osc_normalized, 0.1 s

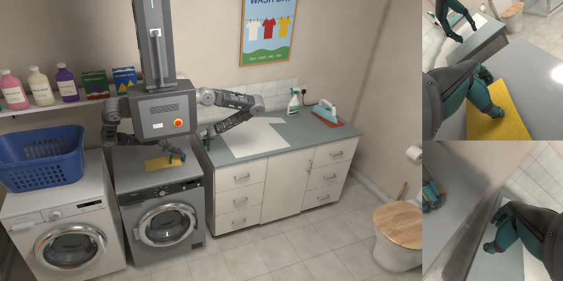R 270 -313 947, 1 -1 -100, 100 1 1, 54, tips 15 12 124, 21 81 125, 4 82 125, -13 82 122. L 270 -88 868, 0 5 -100, -3 100 5, 81, tips 15 2 124, 21 -95 125, 4 -94 125, -12 -93 122. Base. Camera -1378 140 2166, 79 -23 -56, -29 -96 -1

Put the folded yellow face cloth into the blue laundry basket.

[0.000, 0.000, 0.000, 0.000, 0.000, 0.000, -0.14, 0.000, 0.000, 0.000, 0.000, 0.000, 0.000, 0.000, 0.000, 0.000, 0.000, 0.000, 0.000, 0.001, 0.006, 0.000, 0.002, 0.000, -0.007, -0.47, 0.000, 0.000, 0.000, 0.000, 0.008, 0.000, 0.000, 0.010, 0.000, 0.000, 0.000, 0.000, 0.000, 0.000, 0.000]
